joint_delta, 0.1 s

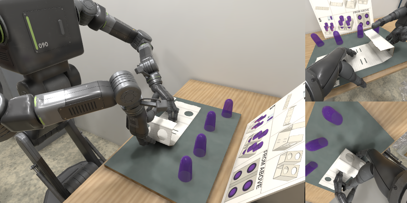R joints 62 23 -68 81 -104 77 -38, 503 10 937, 1 86 -51, 0 -51 -86, 96, tips 15 -12 123, 24 106 124, 7 106 125, -10 40 66, -21 39 60. L joints 36 51 -62 110 31 -41 74, 453 125 879, 4 -50 -86, -100 0 -5, 96, tips 15 12 123, 24 -105 124, 6 -106 125, -10 -40 66, -21 -39 60. Torso joints 368. Base. Camera 789 -456 1359, -46 73 -52, 85 52 -3

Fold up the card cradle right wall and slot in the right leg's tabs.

R500499501498501499499500t500500500i500499500m499498501r500500500l500500500 L507494489488525491492500t500500500i500500500m496508502r500500500l500500500 B500500500
